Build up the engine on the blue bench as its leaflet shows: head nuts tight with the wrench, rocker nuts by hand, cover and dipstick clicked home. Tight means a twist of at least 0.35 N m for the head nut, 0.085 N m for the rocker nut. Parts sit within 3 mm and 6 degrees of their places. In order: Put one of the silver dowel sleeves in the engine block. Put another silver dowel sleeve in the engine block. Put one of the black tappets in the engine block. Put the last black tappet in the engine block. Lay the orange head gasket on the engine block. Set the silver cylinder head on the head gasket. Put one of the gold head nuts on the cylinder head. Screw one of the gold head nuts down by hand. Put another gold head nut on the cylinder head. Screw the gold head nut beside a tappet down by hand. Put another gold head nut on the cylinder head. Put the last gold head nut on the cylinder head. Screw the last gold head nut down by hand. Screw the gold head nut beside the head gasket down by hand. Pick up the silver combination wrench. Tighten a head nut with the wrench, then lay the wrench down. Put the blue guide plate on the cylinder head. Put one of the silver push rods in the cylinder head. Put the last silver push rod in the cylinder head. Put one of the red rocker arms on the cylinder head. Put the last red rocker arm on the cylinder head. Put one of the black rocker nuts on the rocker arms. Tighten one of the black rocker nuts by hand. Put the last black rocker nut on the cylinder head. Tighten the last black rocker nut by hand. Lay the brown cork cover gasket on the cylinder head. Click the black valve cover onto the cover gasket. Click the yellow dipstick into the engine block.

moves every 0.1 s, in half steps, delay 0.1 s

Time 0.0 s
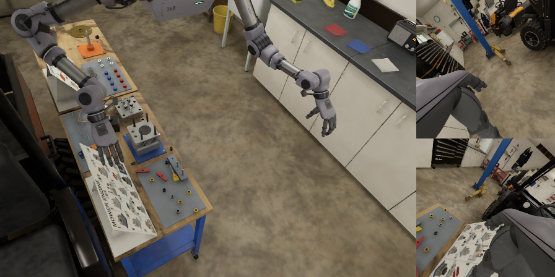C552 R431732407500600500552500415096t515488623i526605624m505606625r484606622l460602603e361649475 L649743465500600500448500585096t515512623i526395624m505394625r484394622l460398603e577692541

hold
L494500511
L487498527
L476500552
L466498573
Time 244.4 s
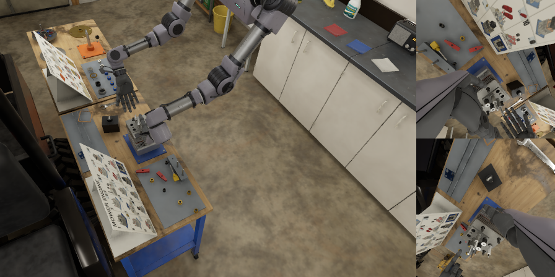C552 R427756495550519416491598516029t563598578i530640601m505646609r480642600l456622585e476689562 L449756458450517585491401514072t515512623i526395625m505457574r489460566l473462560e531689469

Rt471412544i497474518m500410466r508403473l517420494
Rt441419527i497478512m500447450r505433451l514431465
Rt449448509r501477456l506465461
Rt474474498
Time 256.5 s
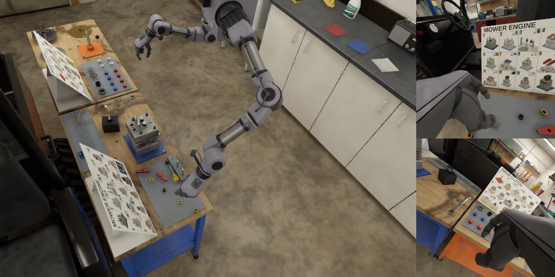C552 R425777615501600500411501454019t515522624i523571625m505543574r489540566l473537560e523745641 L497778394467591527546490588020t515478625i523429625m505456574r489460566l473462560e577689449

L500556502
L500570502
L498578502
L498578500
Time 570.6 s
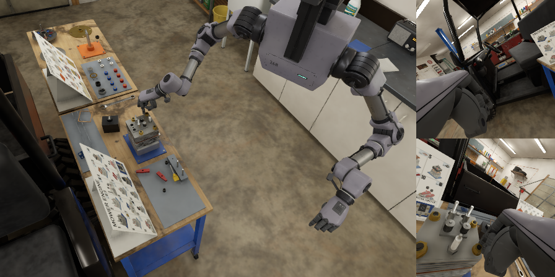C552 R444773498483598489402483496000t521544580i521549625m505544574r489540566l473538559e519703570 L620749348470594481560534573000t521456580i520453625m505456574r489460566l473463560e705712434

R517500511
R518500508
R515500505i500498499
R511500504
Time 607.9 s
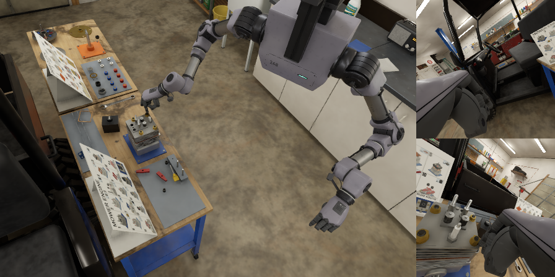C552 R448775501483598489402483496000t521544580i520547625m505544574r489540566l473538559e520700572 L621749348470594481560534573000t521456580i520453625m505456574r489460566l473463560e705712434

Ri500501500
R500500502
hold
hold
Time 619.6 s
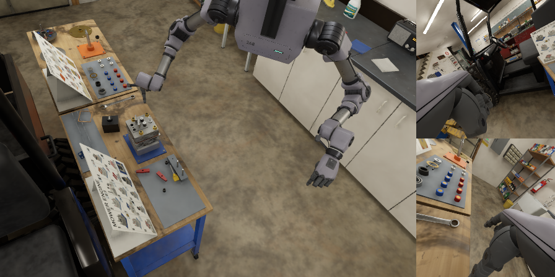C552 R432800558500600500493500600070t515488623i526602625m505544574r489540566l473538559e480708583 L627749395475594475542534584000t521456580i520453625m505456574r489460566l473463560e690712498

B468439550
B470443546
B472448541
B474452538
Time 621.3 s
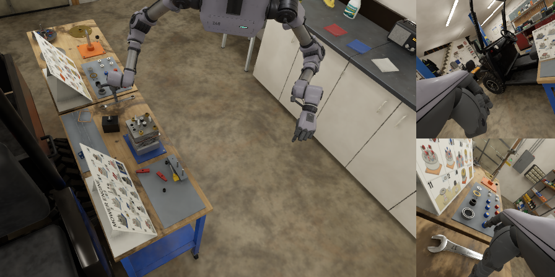C552 R391800555500600500468500595070t515488623i526603625m505544574r489540566l473538559e431708592 L622749446483594469519534592000t521456580i520453625m505456574r489460566l473463560e656712562

R500520498t499511501i499491500
R500524498t500511501i499490500
R502526500i499490495
R502526500i499489490
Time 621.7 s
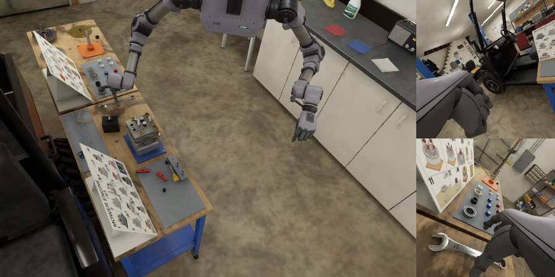C552 R391804554500600500468500595053t515500626i525593626m505544574r489540566l473538559e434712590 L621749446483594469519534592000t521456580i520453625m505456574r489460566l473463560e656712563

R502526498t500501496i500490486
R500526498t500504492i500491489
R500528498t500508488i499491494
R500528500t500509486i499490498
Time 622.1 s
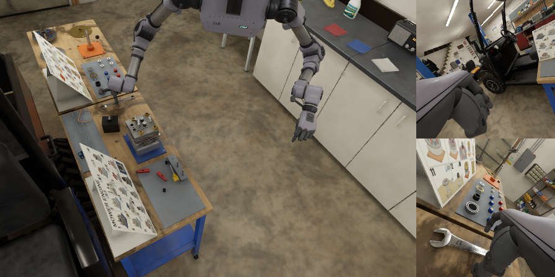C552 R391809554500600500468500595039t515506622i524578612m505544574r489540566l473538559e438716587 L621749446483594469519534592000t521456580i520453625m505456574r489460566l473463560e656712563

R502526498t500510490i499494499
R502522498t500510495i500496500
R502516498t500509499i500499500
R500510500t500501499i500496499m500500499r500500499
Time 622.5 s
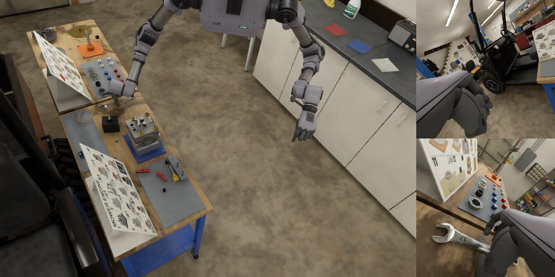C552 R392814554500600500468500595023t515518609i523569610m505544574r489540566l473538559e441720583 L621749446483594469519534592000t521456580i520453625m505456574r489460566l473463560e656712563

Rt500499500i500499500m500500501r500500499
R500502500t500502500m500500501r500499500
Rt500504500m500500501r500500501
Rt500501499i500499499m500500499
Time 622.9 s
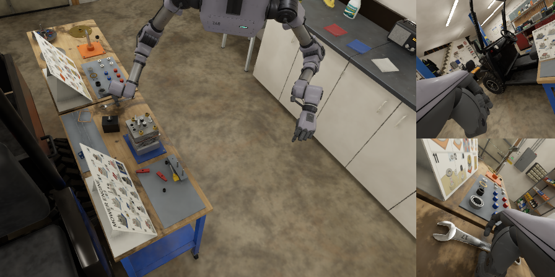C552 R392816554500600500468500595019t515521609i523567610m505543575r489540566l473538559e442721582 L621749446483594469519534592000t521456580i520453625m505456574r489460566l473463560e656712563

Rt500503499i500496498m500500497r500501498l500500499
Rt500501500i500501500m500500499r500500499l500500501
Rt500502500i500499500l500500499
R502500500i500502501r500500501l500500501
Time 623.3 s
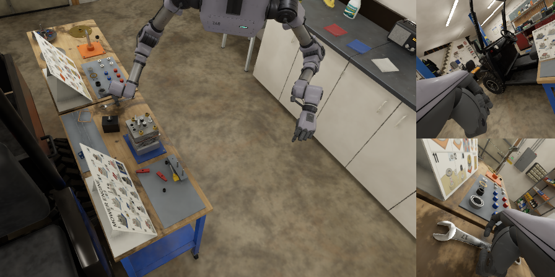C552 R392816554500600500468500595014t516525608i523566609m505543573r489540565l473538559e442721582 L621749446483594469519534592000t521456580i520453625m505456574r489460566l473463560e656712563

Rm500500501
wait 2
R500502500i500501500
R500506500
R500508500
R500508500
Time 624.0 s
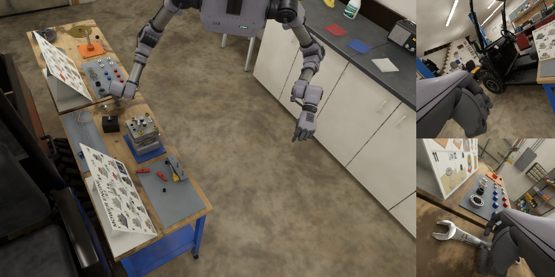C552 R392816554500600500468500595014t516526608i523567609m505543574r489540566l473538560e443721581 L621749446483594469519534592000t521456580i520453625m505456574r489460566l473463560e656712563

R500510500
R500510500
R500508498
hold
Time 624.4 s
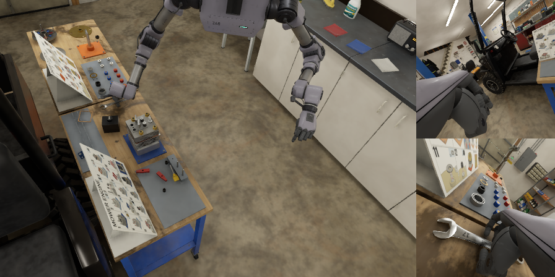C552 R392818554500600500468500595015t516526608i523568609m505543574r489540566l473538560e444722580 L621749446483594469519534592000t521456580i520453625m505456574r489460566l473463560e656712563

R500502500
hold
Rt500503500i500497500
Rt500505500i500495500
hold
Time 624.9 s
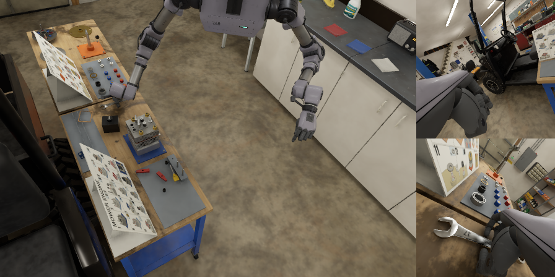C552 R392819553500600500468500595014t516526608i523567609m505543574r489540566l473538560e444723579 L621749446483594469519534592000t521456580i520453625m505456574r489460566l473463560e656712563

Ri500495500
Ri500495500
Ri500495500
Rt500502501i500501500
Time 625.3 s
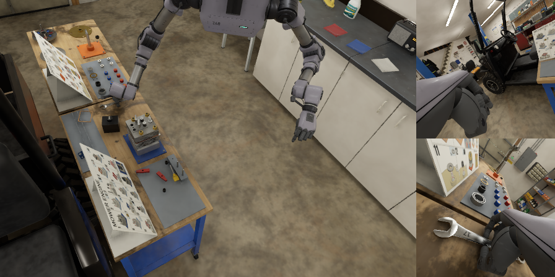C552 R392819554500600500468500595006t516531608i522561610m505543574r489540566l473538560e444723579 L621749446483594469519534592000t521456580i520453625m505456574r489460566l473463560e656712563

Rt500500499i500499499l500500499
Rt500503499i500497498m500500497r500500498l500500497
Rr500500497
Rt500503499i499495498m500500497
Ri500496499m500500497r500500497l500500498
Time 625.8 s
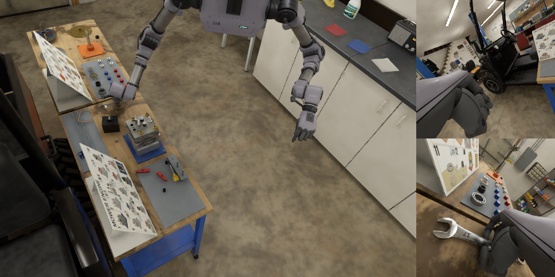C552 R392819554500600500468500595005t515531608i522559609m505544572r489540564l473538558e444723579 L621749446483594469519534592000t521456580i520453625m505456574r489460566l473463560e656712563

Rt501503499m500500497r500500497l500500498
Rt501504499m500500497l500500498
Rm500500497r500500497l500500498
Rt501507498i500493497m500500497r500501498l500501498
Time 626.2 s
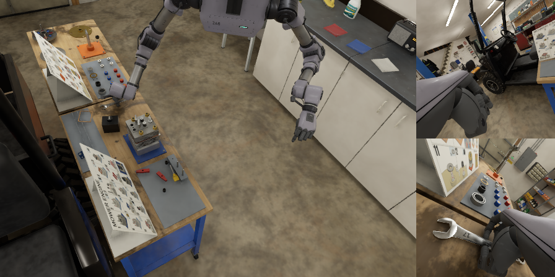C552 R392819554500600500468500595005t515531608i522559609m505544568r489540561l473538555e444723579 L621749446483594469519534592000t521456580i520453625m505456574r489460566l473463560e656712563

Rt501511495i499489494r500501498
Rt502513495i499488493m500501498r500501498l500501498
R500500500t502511496i499489495m500501498r500501498
R500496500t501508498i499493497r500501499l500501499
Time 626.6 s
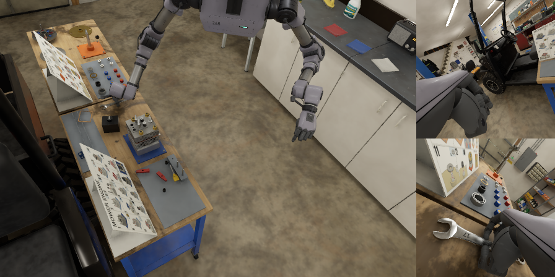C552 R392819554500600500468500595004t515532608i522558609m505544565r488541558l473539553e444723579 L621749446483594469519534592000t521456580i520453625m505456574r489460566l473463560e656712563

R500492500t501504499i500496498m500500501r500500501
R500488500m500499503r500499503l500500502
R500484500
R500482500
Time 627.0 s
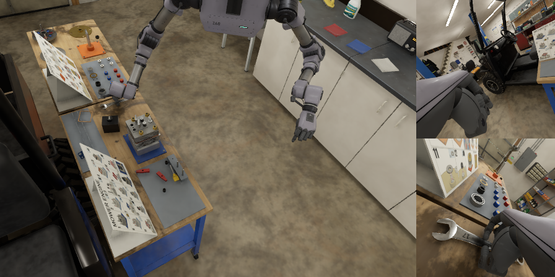C552 R392817554500600500468500595004t515532609i522558609m505544566r488542558l472539552e443722581 L622749446483594469519534592000t521456580i520453625m505456574r489460566l473463560e656712563

R500484500t502507497i500494498m500500501r500500501
R500486500t502508497
R498488498t502509496i500493497
Rt502510495i500492496r500500499
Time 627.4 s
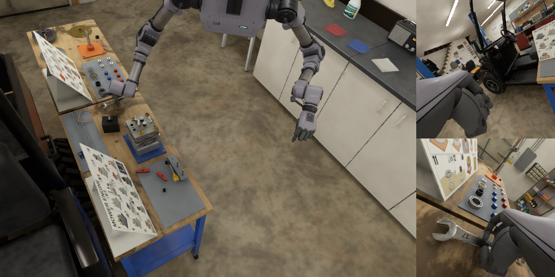C552 R392814553500600500468500595003t515532609i522557609m505544567r488541560l473539554e441720583 L622749446483594469519534592000t521456580i520453625m505456574r489460566l473463560e656712562

Rm500500499
hold
Rt502512494i499491495m500501498r500501499l500500499
hold
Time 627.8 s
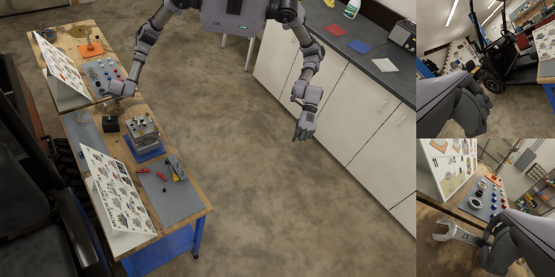C552 R392813553500600500468500595003t515532609i522557609m505544567r488541559l473539554e441719583 L622749446483594469519534592000t521456580i520453625m505456574r489460566l473463560e656712563

R502490500t502513493i499490494r500501498l500500498
R502478498
R500460498t503515492i499490496m500500498l500501499
R501442496
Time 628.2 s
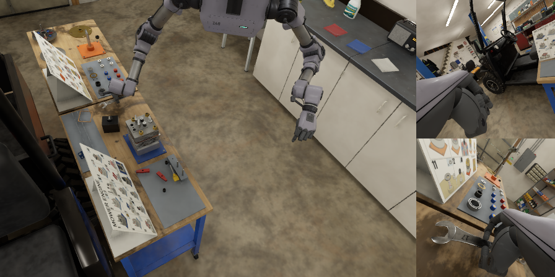C552 R392812553500600500468500595003t514532609i522555608m505545566r488542558l473539552e440718585 L622749446483594469519534592000t521456580i520453625m505456574r489460566l473463560e656712563

R503434493500496500500t504516491i499490496m500500498r500500499l500501499
R503438493500490500500
R503458495500484498500
R503478495500478498500
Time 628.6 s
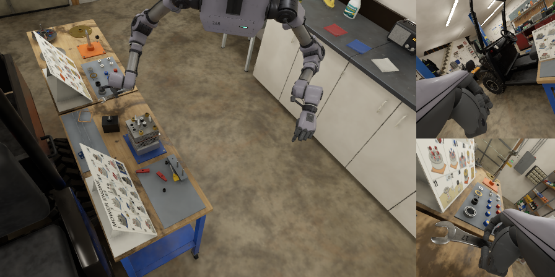C552 R393799552499600500465500594003t514532610i522555608m505545563r488542557l472540551e433709592 L621749446482594469519534592000t521456580i520453625m505456574r489460566l473463560e656712562

R503492495498472498500
R505496493497470497500
R505496493499472496500
R501494487500472498500
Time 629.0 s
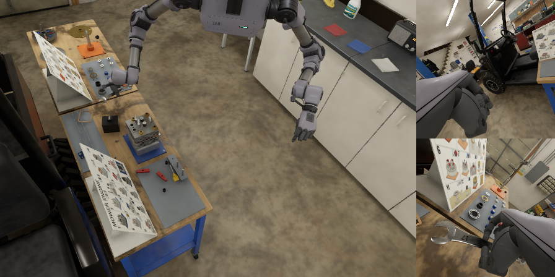C552 R393796551501600499449501586003t514532610i522555608m505545563r488542556l472540551e431706596 L622749446483594469519534592000t521456580i520453625m505456574r489460566l473463560e656712562

R505494487498472498500
R505494487497472497500
R505494487499472496500
R505492485499470496500t504517489i499491496r500501499
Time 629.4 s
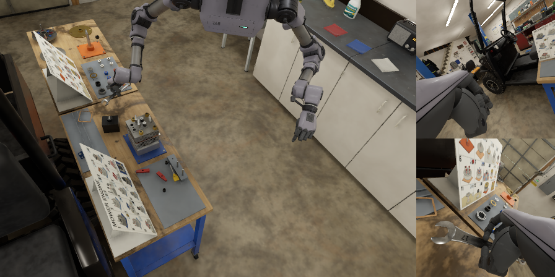C552 R394795549503600499433503574003t514532610i522555608m505545563r488542556l472540551e432705598 L622749447483594469519534592000t521456580i520453625m505456574r489460566l473463560e656712562

R507492484499472496500
R504490483497472497500
R506490480497472497500
R508490480499472496500
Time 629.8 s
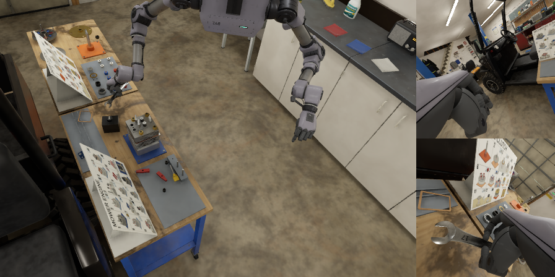C552 R396794545506600499419506558003t514532610i522555608m505545563r488543555l472540551e431703600 L622749446483594469519534592000t521456580i520453625m505456574r489460566l473463560e656712563

R510490478499472496500
R508490478499472496500
R508490478499472496500
R507488476499472496500
